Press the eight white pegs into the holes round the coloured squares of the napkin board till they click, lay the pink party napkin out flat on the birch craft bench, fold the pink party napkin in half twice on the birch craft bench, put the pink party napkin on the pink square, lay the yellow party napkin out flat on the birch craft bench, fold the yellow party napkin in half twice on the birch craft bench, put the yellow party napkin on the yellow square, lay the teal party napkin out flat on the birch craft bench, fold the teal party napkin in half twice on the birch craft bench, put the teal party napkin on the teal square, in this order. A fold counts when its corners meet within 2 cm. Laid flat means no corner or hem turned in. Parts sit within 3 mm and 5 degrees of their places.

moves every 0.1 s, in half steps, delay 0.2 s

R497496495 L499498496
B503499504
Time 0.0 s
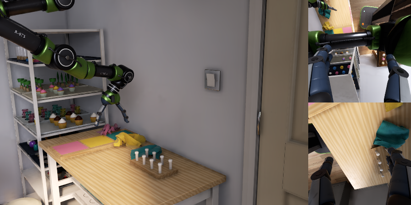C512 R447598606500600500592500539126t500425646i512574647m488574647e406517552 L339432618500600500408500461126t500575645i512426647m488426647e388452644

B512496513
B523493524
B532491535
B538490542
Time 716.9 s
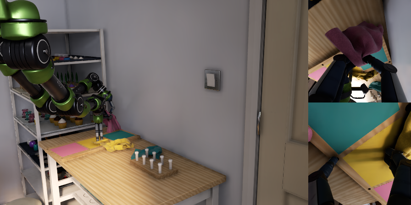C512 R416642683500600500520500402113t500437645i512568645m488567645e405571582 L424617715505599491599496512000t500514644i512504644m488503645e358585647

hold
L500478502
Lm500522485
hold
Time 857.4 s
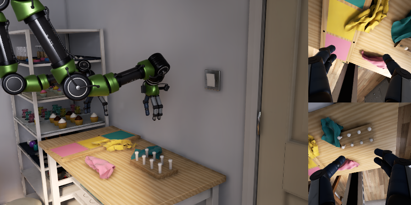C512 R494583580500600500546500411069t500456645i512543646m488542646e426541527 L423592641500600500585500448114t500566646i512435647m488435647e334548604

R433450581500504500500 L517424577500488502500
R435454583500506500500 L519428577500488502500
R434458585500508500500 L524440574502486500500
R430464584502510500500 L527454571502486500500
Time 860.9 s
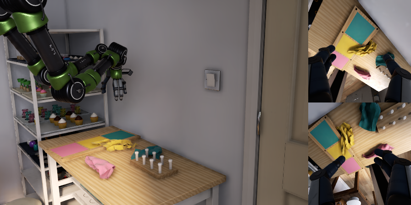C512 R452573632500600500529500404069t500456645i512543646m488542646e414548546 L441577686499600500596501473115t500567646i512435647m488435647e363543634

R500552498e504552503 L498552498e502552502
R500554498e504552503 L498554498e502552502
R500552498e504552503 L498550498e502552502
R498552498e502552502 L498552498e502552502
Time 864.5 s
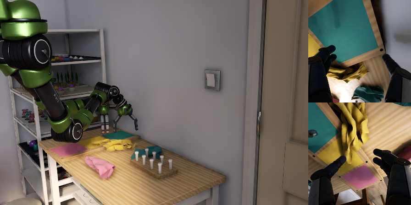C512 R429621649500600500521500402065t500459645i512540646m488540646e408592554 L455634689500600499598500519112t500565645i512436647m488436647e369587633

hold
hold
hold
L498498498
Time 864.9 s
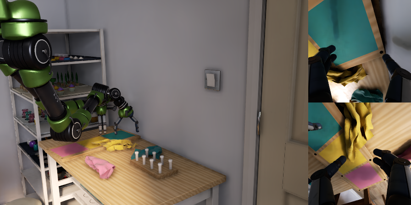C512 R427622651500600500520500402065t500459645i512540646m488540646e406592555 L456637689500600500598500521112t500565645i512436647m488436647e370586633

hold
R498502498502502502500t500505500i500495500m500495500
R496508501507504507500
R491514504512508513500t500505500m500495500
R486520509517510520500t500504500i500497500
R482524511520512522500t500514498i500490499m500490499
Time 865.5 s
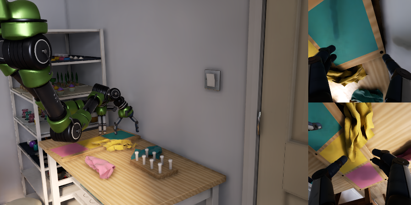C512 R426622652498600502519502402057t500462645i512537646m488536647e406592554 L456637689500600500598500521112t500565645i512436647m488436647e370586632

R482528511522512525500t500505500i500497500m500496500
R482530511522512523500t500498500i500500501m500501500
R481532513518510520500i500503501m500504501
R481538513513508515500m500503500
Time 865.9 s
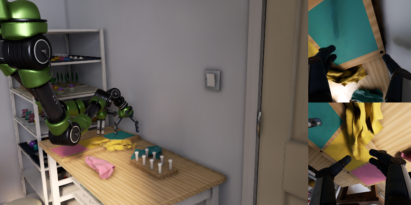C512 R423627654485598513511515402042t500471645i512531646m488530646e406594550 L456637689500600500598500521112t500565645i512436647m488436647e370586632

R481546515i500501500
R483548513
R486542511
R491530506
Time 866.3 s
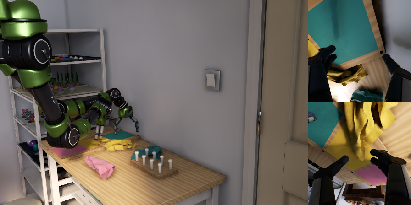C512 R420634657478595521506522403052t500465645i512533647m488534646e405596547 L456637689500600500598500521112t500565645i512436647m488436647e370586632

hold
hold
R498500498
hold
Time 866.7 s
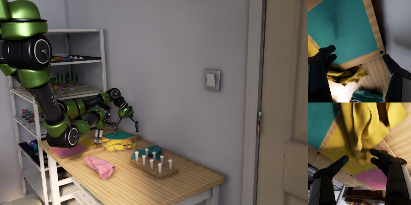C512 R419639658478595521506522403052t500465645i512534647m488534646e405596547 L456637689500600500598500521112t500565645i512436647m488436647e370586632

hold
R498500498t500505500i500495500m500495500
hold
R498502498i500495500
Rt500505500i500494500m500495500
R500502500t500505500i500494500m500495500
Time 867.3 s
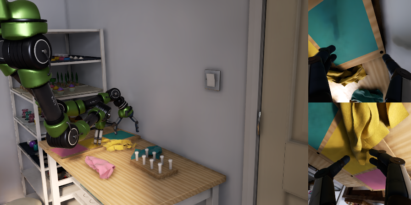C512 R419639658478595521505523403045t500469645i512530647m488530646e405596547 L456637689500600500598500521112t500565645i512436647m488436647e370586632

R500502500i500494500m500495500
R500502498t500504500i500494500m500495500
Rt500504500i500494499m500495500
R499502496t500504500i500494500m500495500
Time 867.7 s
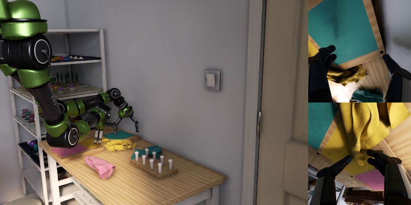C512 R419639658478595521506523403034t500474645i512524647m488525646e405596547 L456637689500600500598500521112t500565645i512436647m488436647e370586632

R498502498t500504500i500495500m500495500
Rt500504500i500495500m500495500
Rt500504500i500495500m500495500
Rt500504500i500495500m500495500
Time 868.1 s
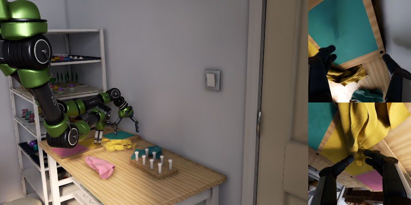C512 R419640658478595521505523403023t500478645i512517647m488520646e405596547 L456637689500600500598500521112t500565645i512436647m488436647e370586632

Rt500504500i500495500m500495500
Rt500504500i500495500m500495500
Rt500504500i500495500m500495500
Rt500504500i500495500m500495500
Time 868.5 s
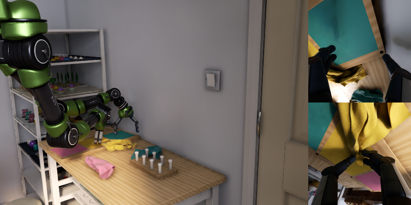C512 R418640658478595521505523403013t500483645i512512647m488514646e405596547 L456637689500600500598500521112t500565645i512436647m488436647e370586632

Rt500504500i500495500m500495500
Rt500504500i500495500m500495500
Rt500504500i500495500m500495500
Rt500504500i500494500m500495500
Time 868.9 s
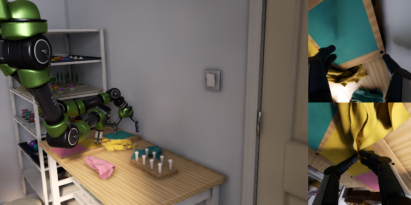C512 R419640658478595521505523403003t500488645i512507647m488508647e405596547 L456637689500600500598500521112t500565645i512436647m488436647e370586632

Rt500504500m500495500
Rt500504501m500495500
Rt500505500
Rt500506500
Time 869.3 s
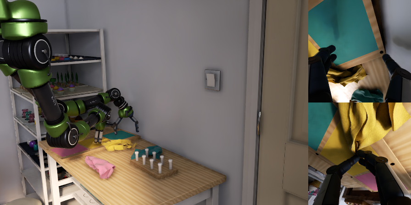C512 R418640658478595521505523403000t500491646i512503648m488503647e405596547 L456637689500600500598500521112t500565645i512436647m488436647e370586632

Rt500503498i500496498
Rt500515492i500487493m500488494
Rt500526483i500478487m500478487
Rt500533476i500472482m500473482
Rt500530478
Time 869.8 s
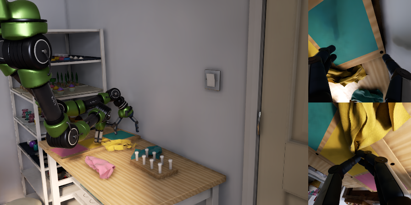C512 R419640658478595521505523403000t500495645i512501647m488501647e405596547 L456637689500600500598500521112t500565645i512436647m488436647e370586632

Rt500526481i500477485m500477485
Rt500519486i500483489m500483489
Rt500516488i500486491m500486491
hold
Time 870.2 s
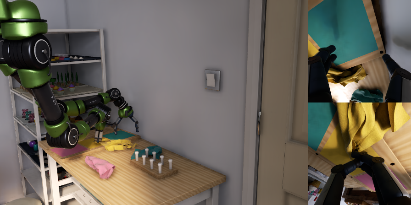C512 R418640658478595521505523403000t500507638i512490641m488490640e405596547 L456637689500600500598500521112t500565645i512436647m488436647e370586632

Rm500486491
Rt500517488
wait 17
R501496494502498500500
R504492493502498498500
R504490491502496498500
R506488491503496496500
R506488491
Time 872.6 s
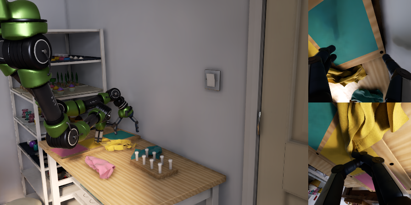C512 R419640658478595521506523403000t500507638i512490641m488491641e405596547 L456637689500600500598500521112t500565645i512436647m488436647e370586632

R506488491503496496500
R506488489
R506488489501496496500t500487507i500514505m500513505
R506486491501496496500
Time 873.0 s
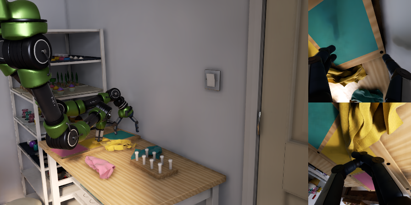C512 R420638657479595522509524403000t500507638i512490641m488491641e405596546 L456637689500600500598500521112t500565645i512436647m488436647e370586632

R504488491503496496500m500512505
R504488491503496496500t500491505i500508504m500508504
R504488489503496496500t500497502i500503501m500503501
R506486489t500495503i500504502m500504502
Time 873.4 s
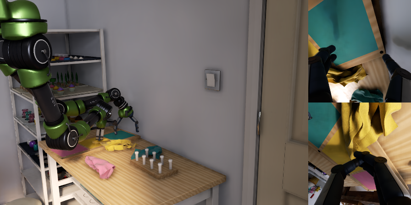C512 R421636655481595523512525404000t500506640i512495642m488495643e405597545 L456637689500600500598500521112t500565645i512436647m488436647e370586632

R506488489503496496500t500489506i500509504m500509504
R506486491m500509504
R506488491503496496500
R506488491
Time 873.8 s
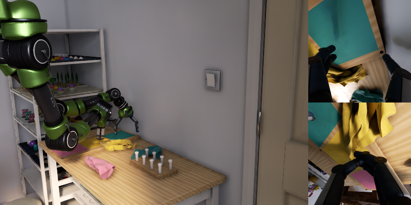C512 R422634654482596524514526405000t500506640i512495643m488496643e405597543 L456637689500600500598500521112t500565645i512436647m488436647e370586632

R506488491501496496500
R504486491503496496500
R504488491503496496500
R504488491503496496500
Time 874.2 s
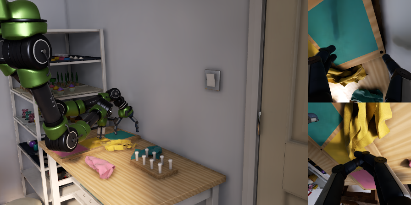C512 R423632653483596524516527405000t500506640i512496643m488496643e405597543 L456637689500600500598500521112t500565645i512436647m488436647e370586632

R506488491
R506488491501496496500
R506488489501496496500
R504488489503496496500
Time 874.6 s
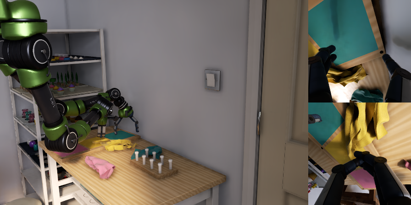C512 R424630652485596525519528406000t500506640i512496643m488496643e405598542 L456637689500600500598500521112t500565645i512436647m488436647e370586632

R504488491502496498500
R504488491502496498500
R506486491501496496500
R506486491501494494500
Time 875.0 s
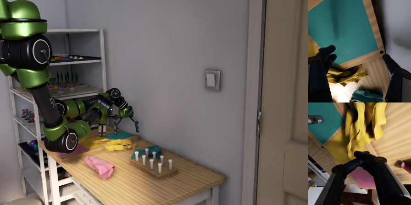C512 R425629650486596526522529407000t500506640i512496643m488496643e405598541 L456637689500600500598500521112t500565645i512436647m488436647e370586632

R504486491501494494500
R504488491501494494500
R504488491501496494500
R504488491499496494500
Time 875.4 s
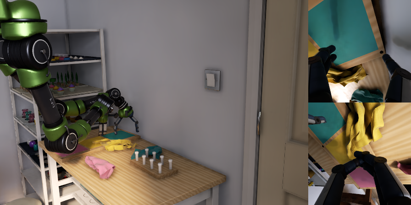C512 R426627649488596526525529408000t500506640i512496643m488496643e405598540 L456637689500600500598500521112t500565645i512436647m488436647e370586632

R504486491499494494500
R504486491499494494500
R504488489501494494500
R504488489501494494500
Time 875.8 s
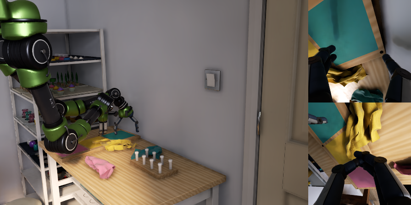C512 R427625648490596526529527408000t500506640i512496643m488496643e405598540 L456637689500600500598500521112t500565645i512436647m488436647e370586632

R504488489501494494500
R504486491500494492500
R504488491500494492500
R504488491500494492500
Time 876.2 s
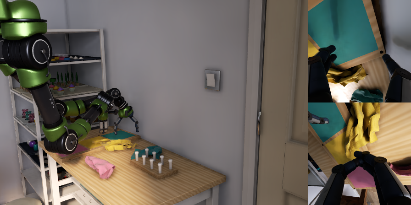C512 R428623646493596526533527410000t500506640i512496643m488496643e405598539 L456637689500600500598500521112t500565645i512436647m488436647e370586632

R502488490
R502486490499496494500
R502486490499494494500
R502486490500494492500
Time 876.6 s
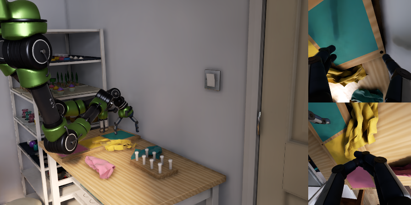C512 R429621645496597526537525411000t500506640i512496643m488496643e405598539 L456637689500600500598500521112t500565645i512436647m488436647e370586632

R502488490500494492500
R502488488501494494500
R500488488501494494500
R500488488499494494500
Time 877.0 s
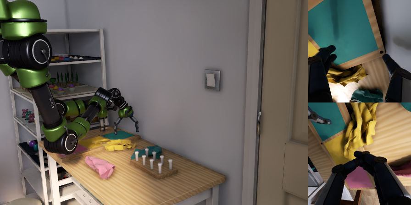C512 R430619644500597525541523412000t500506640i512496643m488496643e405599539 L456637689500600500598500521112t500565645i512436647m488436647e370586632

R500488488500494492500
R500486490
R498486489501496494500
R498486489501496496500
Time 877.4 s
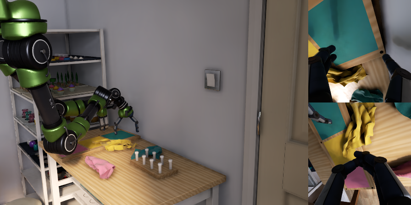C512 R430617642502597525545522413000t500506640i512496643m488496643e405599539 L456637689500600500598500521112t500565645i512436647m488436647e370586632

R498486489499496496500
R498488489499496496500
R496486489
R496488489500498498500
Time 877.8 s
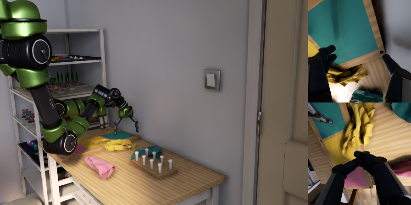C512 R430615640504597526547521414000t500506640i512496643m488496643e404599538 L456637689500600500598500521112t500565645i512436647m488436647e370586632

R496486489
R496488489
R496488489
R494488489
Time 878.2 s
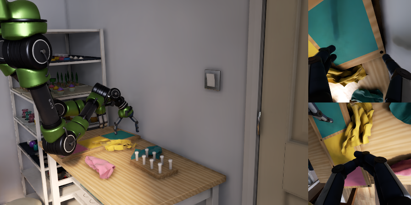C512 R429613639505597526549520415000t500506640i512496643m488496643e404599537 L456637689500600500598500521112t500565645i512436647m488436647e370586632

R494488489
R494488489
R494488489
R494488489
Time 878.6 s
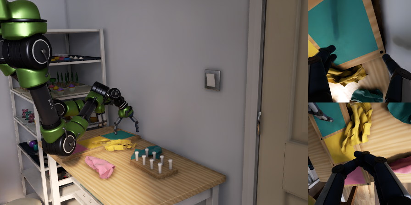C512 R429611637505597526549520415000t500506640i512496643m488496643e404599537 L456637689500600500598500521112t500565645i512436647m488436647e370586632

R492488488
R492488488
R492488490
R492488490
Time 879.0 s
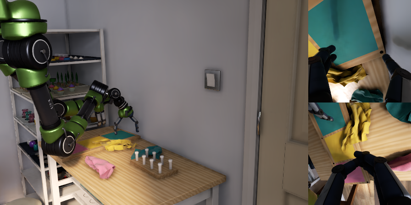C512 R428609636505597526548520415000t500506640i512496643m488496643e403600536 L456637689500600500598500521112t500565645i512436647m488436647e370586632

R492488490
R492488490
R492488490
R492488490
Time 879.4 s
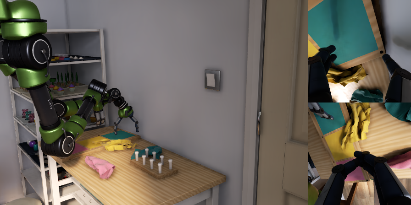C512 R427608634505597526549520415000t500506640i512496643m488496643e403600536 L456637689500600500598500521112t500565645i512436647m488436647e370586632

R492488490
R492488490
R492490490
R494490491
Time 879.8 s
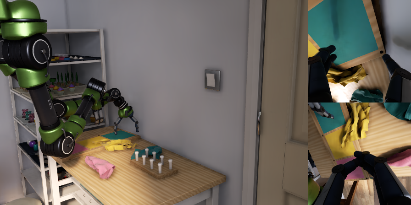C512 R425606633505597526549520415000t500506640i512496643m488496643e403600535 L456637689500600500598500521112t500565645i512436647m488436647e370586632

R494490491
R494488491
R492488488
R492488488
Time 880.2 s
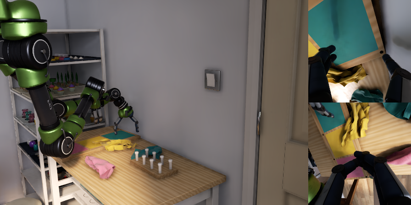C512 R424604632505597526549520415000t500506640i512496643m488496643e402600535 L456637689500600500598500521112t500565645i512436647m488436647e370586632

R494490489
hold
hold
R498498498
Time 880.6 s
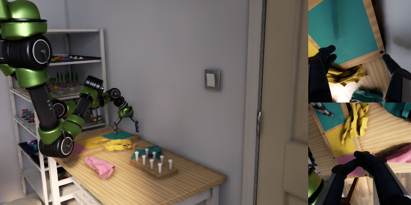C512 R423603630505597526549520415000t500506640i512496643m488496643e402600534 L456637689500600500598500521112t500565645i512436647m488436647e370586633

R498498498
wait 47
R500508510498504502500 L491494504500504500500
R500520522495508503500t500483506i500514504m500514504 L483492513500506498500
R500532539491512506500t500471506i500522504m500522504 L475488524500510498500
R500540549488516510500t500460506i500535504m500536504 L470486529500512500500
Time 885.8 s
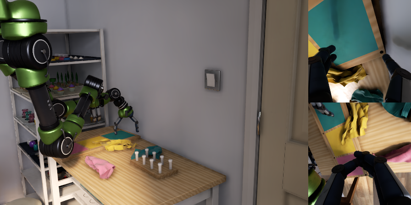C512 R423603630505597525548520415000t500506640i512496643m488496643e402600534 L456636689500600500598500520112t500565645i512436647m488436647e370586633

R499546555487518512500t500461506i500534505m500534505 L467482532500514500500
R499546555487520512500 L467482532500516500500
R493548554488520510500t500483501i500519501m500518501 L467484532500514500500
R490550553488518508500m500510500 L468488528500514500500
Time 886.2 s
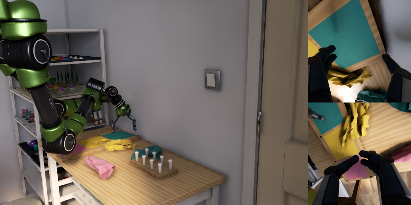C512 R423609638502598519540516410021t500480645i512517646m488518646e403598540 L451634693500600500599500514112t500565645i512436647m488436647e368586635

R486552552489518506500t500496500 L468492526500512500500
R484552550489516506500 L471494525500512500500
R484552550489516504500 L472494527500510500500
R486552548489516504500 L477496526500510500500
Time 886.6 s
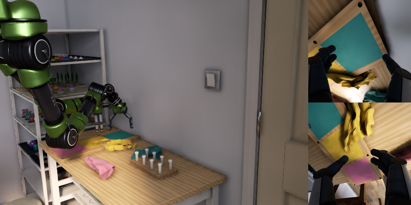C512 R422618647498599511529511405054t500463646i512535647m488535647e404596547 L446633698501600500600499505112t500565645i512436647m488436647e366586638

R488546542491514502500 L479496522500510500500
R489534533493512503500 L483498515
R493520517
L494498501500502500500
